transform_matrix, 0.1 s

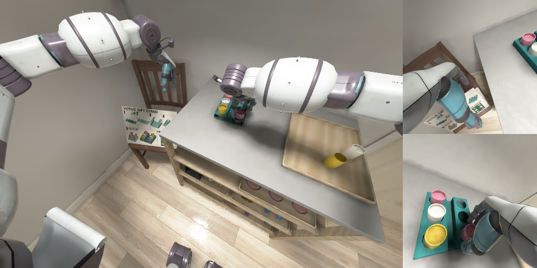R 758 37 902, 0 0 -100, 83 -55 0, 55, tips 21 20 153, 30 96 155, 6 96 154. L 735 422 967, -37 -12 -92, -92 -12 38, 68, tips 22 2 154, 22 -118 154, 9 -54 93. Base. Head 22 52. Camera 209 28 1375, 57 23 -79, 38 -93 0
right matrix: 0.553 0.833 -0.004 0.758 0.833 -0.553 -0.005 0.037 -0.006 -0.001 -1.000 0.902; gripper: 0.055; thumb: 0.021 0.020 0.153; index: 0.030 0.096 0.155; middle: 0.006 0.096 0.154
left matrix: 0.159 -0.916 -0.368 0.735 -0.985 -0.123 -0.118 0.422 0.063 0.382 -0.922 0.967; gripper: 0.068; thumb: 0.022 0.002 0.154; index: 0.022 -0.118 0.154; middle: 0.009 -0.054 0.093
base: 0.000 0.000 0.000
head: 0.385 0.909

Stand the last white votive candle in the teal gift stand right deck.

right matrix: 0.554 0.833 -0.004 0.757 0.833 -0.554 -0.005 0.029 -0.006 -0.001 -1.000 0.929; gripper: 0.060; thumb: 0.021 0.017 0.153; index: 0.030 0.099 0.155; middle: 0.006 0.099 0.154
left matrix: 0.159 -0.916 -0.368 0.734 -0.985 -0.123 -0.118 0.422 0.063 0.382 -0.922 0.967; gripper: 0.067
head: 0.383 0.907
